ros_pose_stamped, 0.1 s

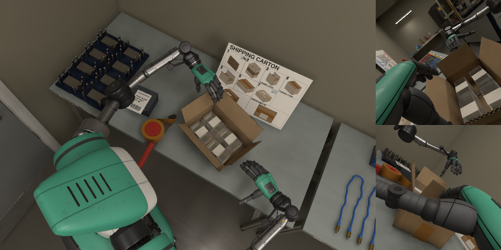R 562 -172 955, 0 62 -79, 1 79 62, 80, tips 119 14 59, 22 109 123, 4 109 125, -13 110 121, -29 102 103. L 612 210 1048, 5 -47 -88, -9 88 -47, 96, tips 16 12 123, 21 -106 124, 4 -106 125, -12 -107 122, -28 -104 102. Base. Camera 105 -218 2122, 30 30 -91, 82 -57 8
right_pose: {position: {x: 0.5624, y: -0.1715, z: 0.9555}, orientation: {x: 0.006, y: 0.945, z: 0.326, w: 0.000}}
right_gripper: {position: 0.0799}
right_thumb: {thumb_x: 0.1188, thumb_y: 0.0143, thumb_z: 0.0589}
right_index: {index_x: 0.0215, index_y: 0.1090, index_z: 0.1229}
right_middle: {middle_x: 0.0043, middle_y: 0.1095, middle_z: 0.1248}
right_ring: {ring_x: -0.0127, ring_y: 0.1100, ring_z: 0.1210}
right_little: {little_x: -0.0289, little_y: 0.1022, little_z: 0.1032}
left_pose: {position: {x: 0.6123, y: 0.2096, z: 1.0485}, orientation: {x: -0.048, y: 0.969, z: -0.243, w: 0.012}}
left_gripper: {position: 0.0960}
left_thumb: {thumb_x: 0.0156, thumb_y: 0.0124, thumb_z: 0.1230}
left_index: {index_x: 0.0215, index_y: -0.1056, index_z: 0.1242}
left_middle: {middle_x: 0.0042, middle_y: -0.1059, middle_z: 0.1254}
left_ring: {ring_x: -0.0124, ring_y: -0.1071, ring_z: 0.1218}
left_little: {little_x: -0.0285, little_y: -0.1044, little_z: 0.1022}
base: {forward: 0.0000, left: 0.0000, turn_left: 0.000}

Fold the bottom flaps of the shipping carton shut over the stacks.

right_pose: {position: {x: 0.5614, y: -0.1646, z: 0.9521}, orientation: {x: 0.006, y: 0.946, z: 0.326, w: 0.000}}
right_gripper: {position: 0.0802}
right_index: {index_x: 0.0215, index_y: 0.1084, index_z: 0.1234}
right_middle: {middle_x: 0.0044, middle_y: 0.1090, middle_z: 0.1248}
right_ring: {ring_x: -0.0127, ring_y: 0.1093, ring_z: 0.1210}
right_little: {little_x: -0.0281, little_y: 0.1040, little_z: 0.1031}
left_pose: {position: {x: 0.6132, y: 0.2104, z: 1.0310}, orientation: {x: -0.048, y: 0.969, z: -0.243, w: 0.011}}
left_thumb: {thumb_x: 0.0155, thumb_y: 0.0124, thumb_z: 0.1232}
left_index: {index_x: 0.0214, index_y: -0.1057, index_z: 0.1246}
left_middle: {middle_x: 0.0041, middle_y: -0.1058, middle_z: 0.1256}
left_ring: {ring_x: -0.0123, ring_y: -0.1072, ring_z: 0.1216}
left_little: {little_x: -0.0283, little_y: -0.1038, little_z: 0.1025}
base: {forward: -0.0001, left: 0.0000, turn_left: 0.000}
